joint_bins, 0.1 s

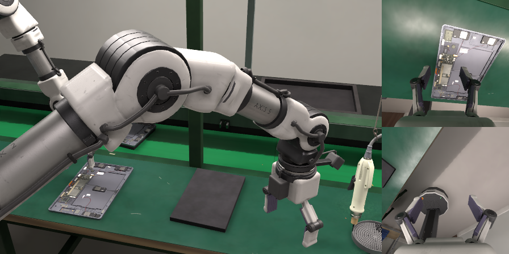R joints 124 0 68 0 -56 0, 679 -247 999, 0 0 -100, 0 -100 0, 96. L joints 124 39 110 -72 -19 92, 464 433 818, 4 -1 -100, 81 -58 4, 65. Torso joints 674. Camera 213 -701 1574, 43 76 -49, 86 -50 -2

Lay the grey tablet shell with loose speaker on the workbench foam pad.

128 128 128 128 128 128 255 128 126 133 117 129 133 174 128
